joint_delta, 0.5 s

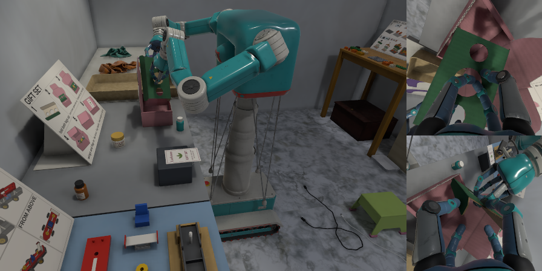R joints 55 54 -42 120 91 -56 45, 427 -71 1009, 15 77 -61, 89 16 42, 64, tips 0 -41 121, 35 0 124, 0 36 123, -33 0 123. L joints 61 28 -46 117 55 -93 -9, 435 17 961, 34 -38 -86, 9 93 -37, 57, tips 0 24 125, 7 0 122, 0 -47 113, -4 0 122. Torso joints 417. Base. Camera 446 1130 1365, -17 -83 -54, -98 18 3

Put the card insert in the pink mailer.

R508499497498504490508477t500513499i494500497m500500500r500500500 L495501504501507501502501t500500500i497500498m500499499r502500499 B500500500
